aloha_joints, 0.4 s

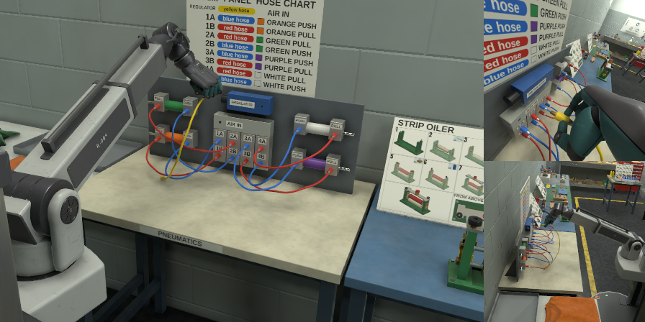R joints -13 111 187 -32 -91 90, 760 70 303, 32 16 -93, 24 -97 -8, 0, tips 19 36 104, 19 59 103, 7 32 70, -8 28 64, -17 31 56. Torso joints 574. Base. Camera -498 -797 719, 80 47 -38, 52 -85 4
[-0.229, 1.939, 0.187, -0.563, -1.589, 1.579, 0.00, 0.019, 0.036, 0.104, 0.019, 0.059, 0.103, 0.007, 0.032, 0.070, -0.008, 0.028, 0.064, -0.017, 0.031, 0.056, 0.574, 0.000, 0.000, 0.000]

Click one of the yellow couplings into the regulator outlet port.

[-0.076, 1.872, 0.218, -0.531, -1.479, 1.541, 0.00, 0.023, 0.063, 0.083, 0.025, 0.035, 0.081, 0.007, 0.032, 0.069, -0.008, 0.029, 0.062, -0.016, 0.031, 0.056, 0.574, 0.000, 0.000, 0.000]
